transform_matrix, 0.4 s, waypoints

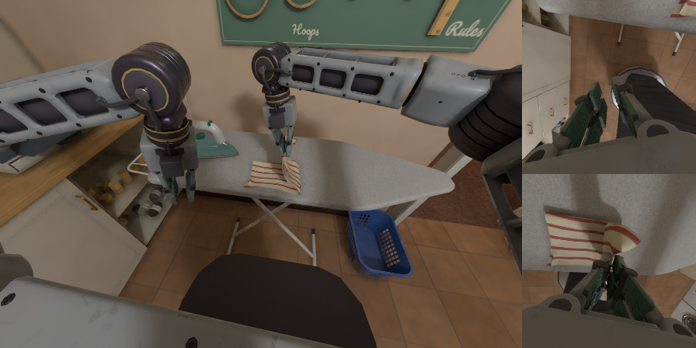R 551 11 1015, -3 -24 -97, -10 -97 24, 6. L 319 231 1043, -2 18 -98, 45 -88 -17, 20. Camera 103 14 1345, 69 12 -71, 17 -99 0
right matrix: 0.995 -0.097 -0.028 0.551 -0.101 -0.967 -0.236 0.011 -0.004 0.237 -0.971 1.015; gripper: 0.006
left matrix: 0.891 0.453 -0.022 0.319 0.449 -0.875 0.179 0.231 0.062 -0.169 -0.984 1.043; gripper: 0.020

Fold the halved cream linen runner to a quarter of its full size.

right matrix: 0.994 -0.105 -0.039 0.548 -0.112 -0.938 -0.329 0.078 -0.002 0.331 -0.944 0.961; gripper: 0.007
left matrix: 0.891 0.453 -0.021 0.319 0.449 -0.876 0.178 0.231 0.062 -0.168 -0.984 1.042
